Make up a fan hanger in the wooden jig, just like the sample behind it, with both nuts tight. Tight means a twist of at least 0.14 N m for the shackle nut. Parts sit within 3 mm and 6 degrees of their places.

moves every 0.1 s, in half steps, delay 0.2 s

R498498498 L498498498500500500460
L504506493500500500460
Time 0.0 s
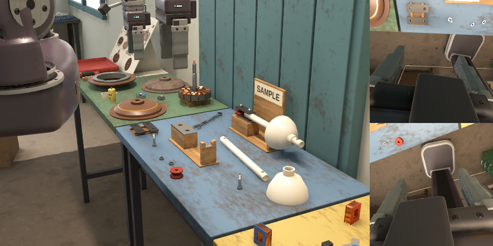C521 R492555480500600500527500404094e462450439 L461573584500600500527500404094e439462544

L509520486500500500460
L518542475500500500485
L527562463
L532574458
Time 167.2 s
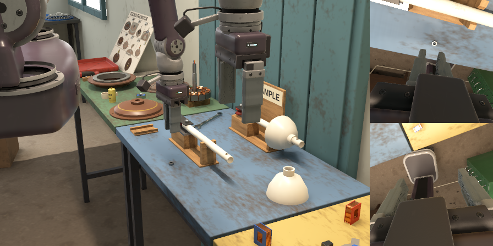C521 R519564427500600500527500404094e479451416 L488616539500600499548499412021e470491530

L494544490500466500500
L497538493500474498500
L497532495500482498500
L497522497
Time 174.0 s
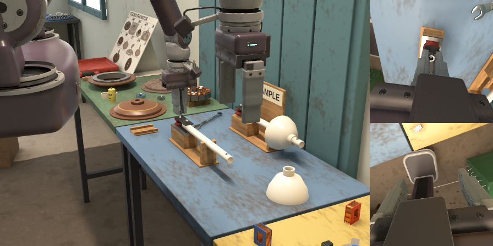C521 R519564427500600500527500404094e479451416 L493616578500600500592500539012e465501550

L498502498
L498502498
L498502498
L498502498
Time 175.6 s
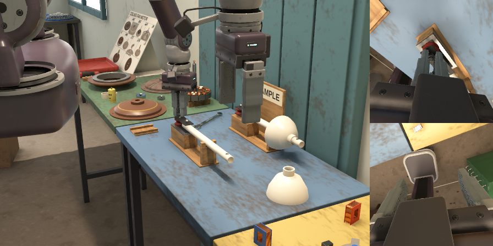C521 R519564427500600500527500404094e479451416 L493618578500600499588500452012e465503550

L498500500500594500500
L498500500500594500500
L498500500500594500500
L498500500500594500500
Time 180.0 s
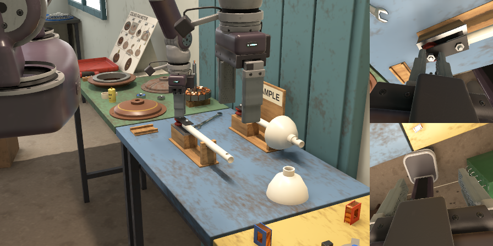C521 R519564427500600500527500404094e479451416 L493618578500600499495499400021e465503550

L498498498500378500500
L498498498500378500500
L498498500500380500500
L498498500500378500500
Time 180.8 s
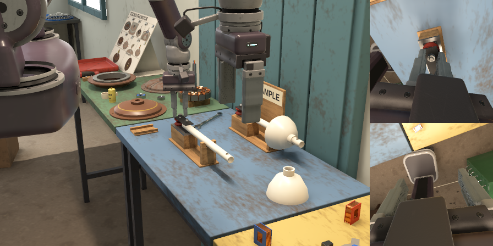C521 R519564427500600500527500404094e479451416 L493618578500600500600500503021e465503550

L500498498
hold
L498498498
hold
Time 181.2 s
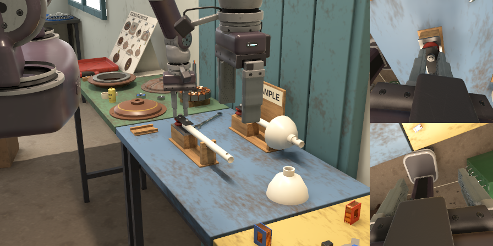C521 R519564427500600500527500404094e479451416 L493618578500600500600500505021e465503550

hold
L498498498500500500497
L498498498500500500497
L498498498500500500497
L498498498500500500497
L498498500500500500497
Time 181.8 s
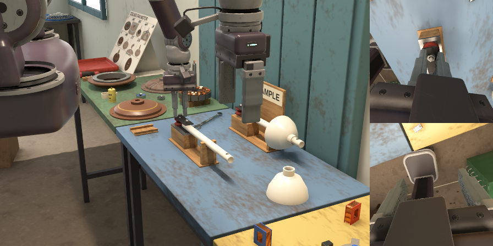C521 R519564427500600500527500404094e479451416 L493618578500600500600500505018e465503550

L498496500500500500497
L498496498500500500497
L500496498502500498497
hold
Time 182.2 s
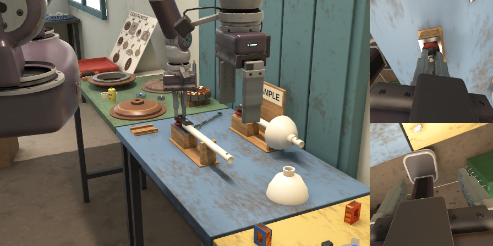C521 R519564427500600500527500404094e479451416 L493618578500600499600500505013e465503550

L498496498500500500497
hold
hold
hold
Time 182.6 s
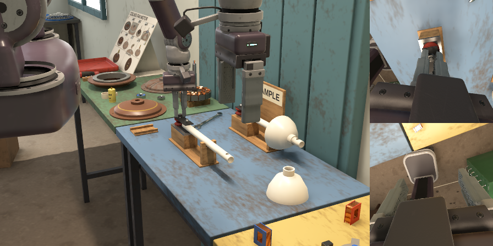C521 R519564427500600500527500404094e479451416 L493618578500600500600500505013e465503550

hold
L498496498500508500500
L498498498500520500500
L498498498500528500500
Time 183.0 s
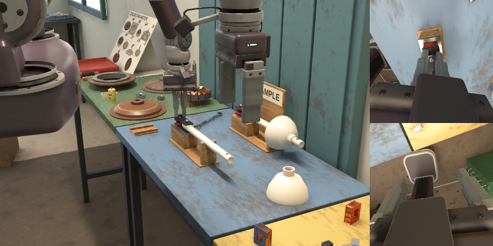C521 R519564427500600500527500404094e479451416 L493618578500600500600500505013e465503550

L498496498500532498500
L498496498500532500500
L498496498500532500500
L498498498500532500500
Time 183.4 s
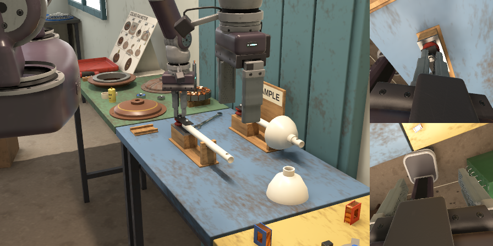C521 R519564427500600500527500404094e479451416 L493618578500600500599499484013e465503550

L498498498500530500500
L498496498500530500500
L498496498500532500500
L498496498500532500500
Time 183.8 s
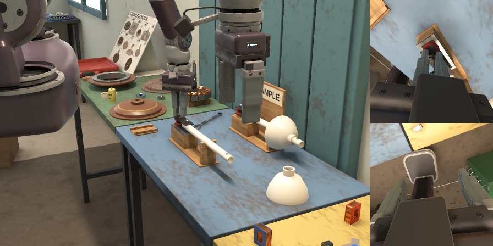C521 R519564427500600500527500404094e479451416 L493618578500600500593500464013e465503550

L498496498500530500500
L498496498500530500500
L498496498500532500500
L498496498500532498500
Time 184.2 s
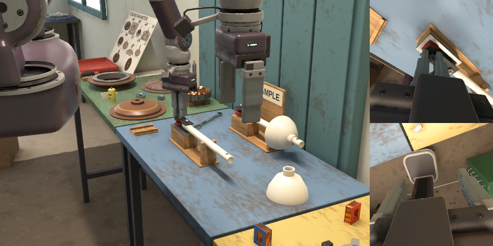C521 R519564427500600500527500404094e479451416 L493618578500600500581500442013e465503550

L498496498500532498500
L498496498500530500500
L498498498500530500500
L498498498500524500500
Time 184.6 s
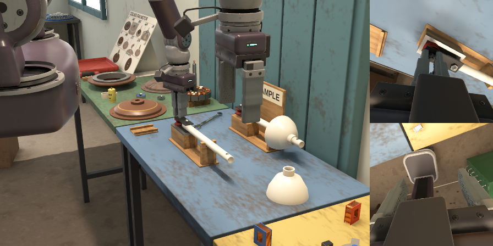C521 R519564427500600500527500404094e479451416 L493618578501600500565499424013e465503550

L498496498500512500500
hold
hold
L498496498500504500500
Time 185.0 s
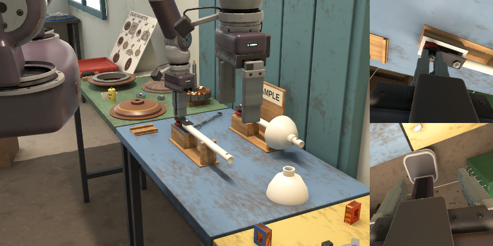C521 R519564427500600500527500404094e479451416 L493618578500600499554499416013e465503550

L498496498500532500500
L498498498500562500500
L498498498500578500500
L498498498500580500500
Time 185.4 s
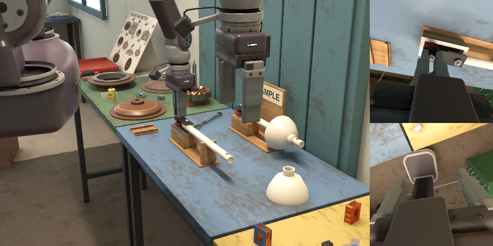C521 R519564427500600500527500404094e479451416 L493618578500600499540499408013e465503550

L498496498500580500500
L498496498500580500500
L498496498500580498500
L498496498500580498500
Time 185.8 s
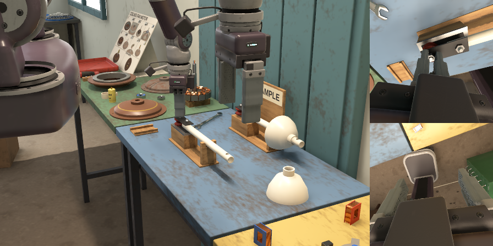C521 R519564427500600500527500404094e479451416 L493618578500600499482499402013e465503550

L498496498500580500500
L498498498500580500500
L498498498500580500500
L498496498500580500500
